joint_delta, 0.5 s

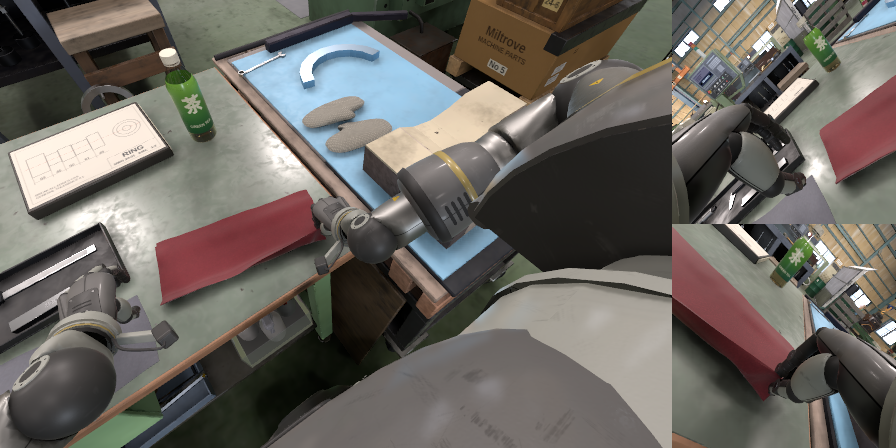R joints 66 61 -106 123 -14 -67 107, 482 -218 765, 24 -2 -97, 97 -8 24, 0, tips 13 32 105, 18 42 106, 4 43 106, -10 38 102, -24 39 92. L joints 46 50 -71 132 -11 -74 78, 507 113 855, 35 -3 -94, -93 8 -35, 37, tips 13 -15 104, 17 -64 105, 3 -64 105, -11 -64 102, -23 -66 92. Torso joints 222. Camera 190 -41 1307, 44 -32 -84, -59 -81 0

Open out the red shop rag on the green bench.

R499500500499500500501501t502522490i498487494m500492496r500501500l500501500 L419443447353229629622499t500500500i500500500r500500500l500500500
